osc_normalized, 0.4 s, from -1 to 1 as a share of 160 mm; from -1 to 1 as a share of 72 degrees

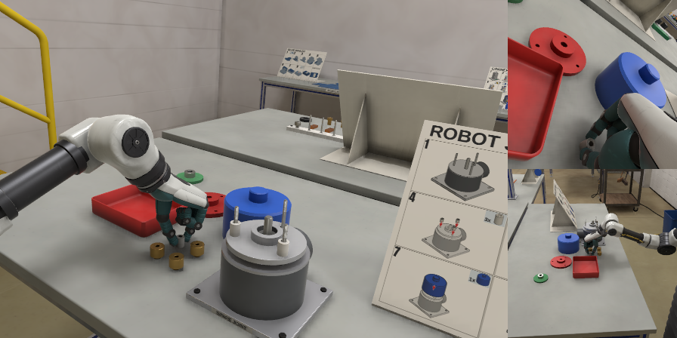R 538 -427 19, 0 0 -100, 96 -27 0, 2, tips 15 36 124, 16 60 125, 7 44 63, -10 42 56, -22 42 51. Base. Camera 79 -900 387, 77 54 -33, 60 -80 8

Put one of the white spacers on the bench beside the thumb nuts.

[0.000, 0.000, 0.000, 0.000, 0.000, 0.000, 0.90, -0.005, -0.069, 0.015, -0.008, 0.061, 0.016, 0.000, 0.000, 0.000, 0.000, 0.000, 0.000, 0.000, 0.000, 0.000, 0.000, 0.000, 0.000]
